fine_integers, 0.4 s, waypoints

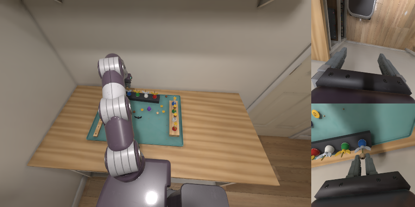R 202 -742 932, -2 -24 -97, 100 -7 0, 18. L 404 88 1074, 0 0 -100, 0 100 0, 94. Base. Head -86 52. Camera -53 -78 1594, 4 -61 -79, -100 -7 0
20240,-74187,93204,21688,20225,-2717,1772,40404,8765,107445,0,-31399,-22,9400,0,0,0,-14993,9093

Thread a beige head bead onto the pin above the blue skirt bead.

20291,-74172,92377,21682,20222,-2721,1505,40398,8742,107448,0,-31396,-25,9400,0,5,2,-14970,9087
